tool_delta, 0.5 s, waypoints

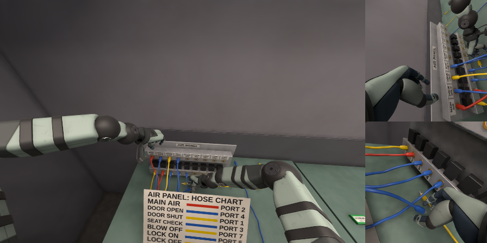R 46 737 357, -31 92 -24, -30 15 94, 16, tips 13 19 105, 13 60 106, 5 36 62, -9 34 55. L -119 416 396, -15 94 30, -78 7 -62, 16, tips 13 -19 105, 13 -59 105, 6 -37 62, -8 -34 56. Base. Camera 1598, 0 58 82, 100 0 0

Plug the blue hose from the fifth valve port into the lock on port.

R500502505500500500499t500502500i500498500m500500500r500500499 L500500500500500500501t500499499i500500500m500500500r500501500 B500500500
